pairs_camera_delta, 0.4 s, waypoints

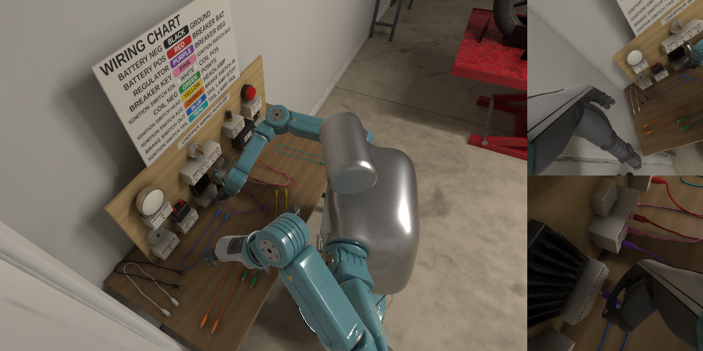R -200 113 1302, -66 65 38, 38 -15 91, 2, tips 19 33 108, 19 54 110, 7 44 65. L -53 197 673, 6 62 78, 97 15 -20, 96, tips 15 12 123, 21 -106 124, 4 -106 125. Base. Camera 1927, -6 -62 -78

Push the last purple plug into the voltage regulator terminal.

R: position x=-3 y=-2 z=+2 grip=-2 thumb thumb_x=+0 thumb_y=+4 thumb_z=-3 index index_x=+1 index_y=-7 index_z=-4 middle middle_x=+0 middle_y=+0 middle_z=+0 | L: position x=+0 y=+0 z=+0 | base forward=+0 left=+0 turn_left=+0.0
